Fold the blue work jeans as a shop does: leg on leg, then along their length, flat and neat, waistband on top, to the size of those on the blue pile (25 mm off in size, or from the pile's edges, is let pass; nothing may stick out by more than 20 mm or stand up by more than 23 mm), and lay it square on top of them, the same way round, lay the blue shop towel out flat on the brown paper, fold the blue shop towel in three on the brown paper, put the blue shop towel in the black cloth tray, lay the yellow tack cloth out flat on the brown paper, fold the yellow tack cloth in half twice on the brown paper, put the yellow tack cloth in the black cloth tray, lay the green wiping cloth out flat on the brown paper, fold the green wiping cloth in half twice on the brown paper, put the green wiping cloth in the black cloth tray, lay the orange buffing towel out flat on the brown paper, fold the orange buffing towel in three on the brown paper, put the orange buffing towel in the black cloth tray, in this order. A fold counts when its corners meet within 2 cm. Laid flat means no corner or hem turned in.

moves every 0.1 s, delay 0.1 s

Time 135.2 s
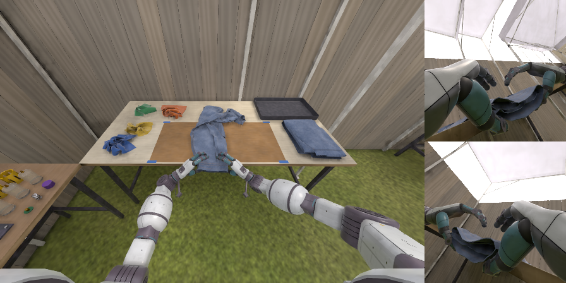C545 R513684386424534555472406519090t521503653i530613654m506613654e618628281 L485683387577534554472594480090t521497653i530387655m506387654e430662249 E500545

R500491499 L500492499
R501491498 L500491499e494500497
R500493499 L500492499
hold
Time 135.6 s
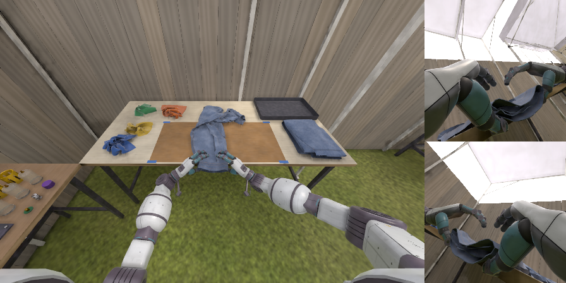C545 R513680386424534555472406519090t521503653i530613654m506613654e621626280 L485680386577534554472594480090t521497653i530387655m506387654e428662248 E500545

hold
R500500500
hold
hold
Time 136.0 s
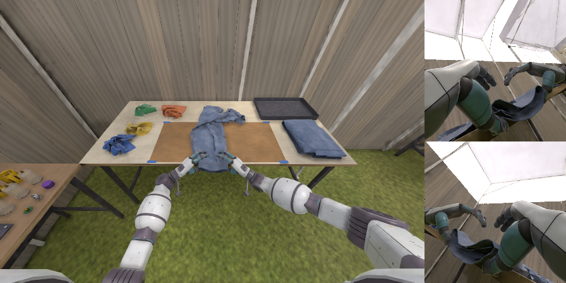C545 R513679386423534555472406519090t521503653i530613654m506613654e621626280 L485679386577534554472594481090t521497653i530387655m506387654e428662247 E500545

hold
R500499499 L500499500
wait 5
R500501499i500498500m500499500 L500501499t500498500m500501500
R501502499t501504500i500494500m500496500 L499502499t500495500i500504500m500504500
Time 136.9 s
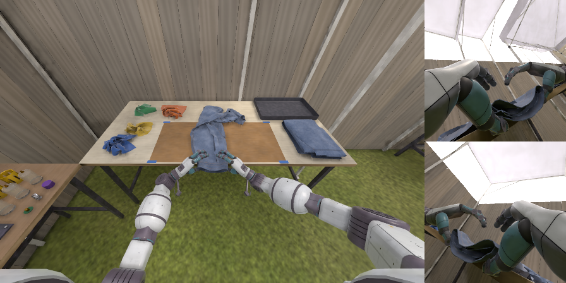C545 R513679386423534555472406519090t521503653i530613654m506613654e621626280 L485679386577534554472594481090t521497653i530387655m506387654e428662247 E500545

R502502498t501508500i500491500m500492500 L499502499t500492500i500507500m500508500
R502502498t500511500i500490500m500490500 L499501499t500489500i500510500m500510500
R501502498t500511500i500489500m500489500 L499502498t500488500i500511500m500511500
R501502498t500511500i500489500m500489500 L498502498t500489500i500511500m500511500
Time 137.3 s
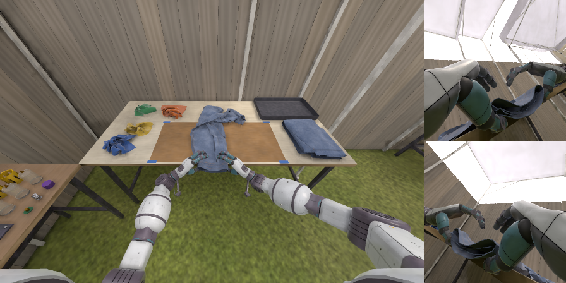C545 R514679385423534555472406519075t522509653i530604654m506606654e621626279 L485679386577534554472594481076t521490653i530394655m506394654e428662247 E500545

R501502499t500510500i500489500m500489500 L499502499t500490500i500511500m500511500
R501502499t500509500i500495500m500495500 L499502499t500502500i500501500m500500501
R501502498t500502500i500496500m500495500 L499503499t500495500i500504500m500501500
R502502498t500502500 L499503499t500501500i500502500m500501500
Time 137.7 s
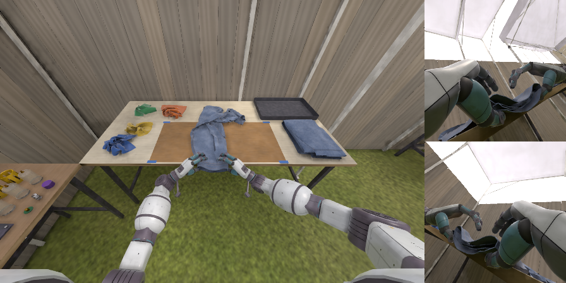C545 R514680384423534555472406519051t521521653i530592654m506593654e621626279 L484680385577534554472594481053t521479653i530406655m506406654e428662247 E500545

R502502498t500503500 L499502499t500496500i500505500m500506500
R501503498t500505499i500498500 L499502499t500496500m500505500
R501503498t500501500i500500501 L498502499i500502500
R501502498t500501500i500500501 Lt500495499i500504499m500502499
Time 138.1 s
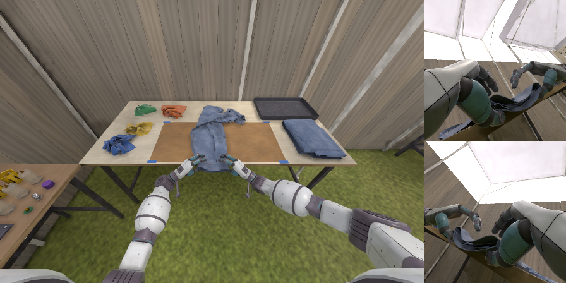C545 R515681383423534555472406519046t521524653i530590654m506590654e621626279 L483681385577534554472594481049t521478653i530409655m506409655e428662247 E500545

Rt501505500i500497500m500498500 L499501499t501488498i500510498m500505499
Rt500502500i500500499m500499500 Lt500499500i500499500m501500500
L500500500i500497501m500499501
Ri500502500m500501500 Lt499506501
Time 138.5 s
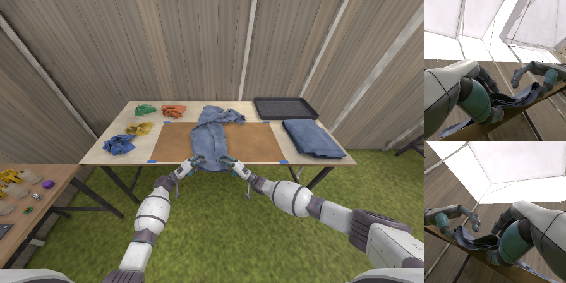C545 R515682383423534555472406519041t522527653i530588655m506589654e621626278 L483682384577534554472594481035t522469652i530416653m506412654e428662246 E500545

Rt500499500
Rt500499500
Rt500502500i500499500m500499500 Lt500498501i500502500m500502500
R501501499t500505500i500495500m500495500 L499500499t500494500i500506500m500506500
R501501498 L499501498
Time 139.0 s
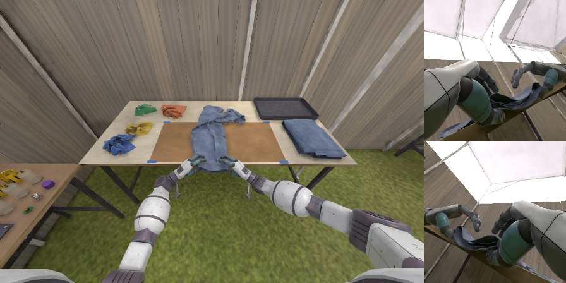C545 R515682383423534555472406519043t521527653i530589655m506590654e621626278 L483682384577534554472594481043t521475654i530411655m506411655e428662246 E500545

R501502498t500505500i500495500m500495500 L499502498t500493500i500506500m500506500
R501501498t500504500i500495500m500495500 L499501499t500495500i500506500m500506500
R502501498t500504500i500495500m500495500 L499501499t500495500i500506500m500506500
R502501497t500504500i500495500m500495500 L499502498t500495500i500506500m500506500
